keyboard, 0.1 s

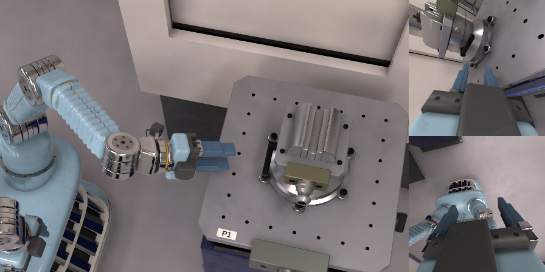R -405 1343 383, 0 100 0, -24 0 -97, 94. L -6 1288 576, 93 34 13, -30 92 -27, 38. Camera 1405, -4 90 44, 100 4 0

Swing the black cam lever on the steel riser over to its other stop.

L> d7 r2 s5 i2 e2 l3
